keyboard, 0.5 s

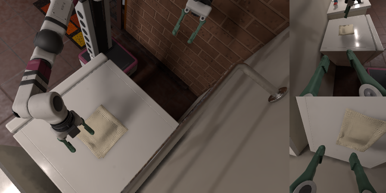R -142 680 69, 27 90 -33, 67 7 74, 70. L 217 531 441, -38 61 -69, -88 0 48, 50. Camera 1669, 12 93 33, 99 -13 0

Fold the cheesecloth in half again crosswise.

R> d3 r15 w8
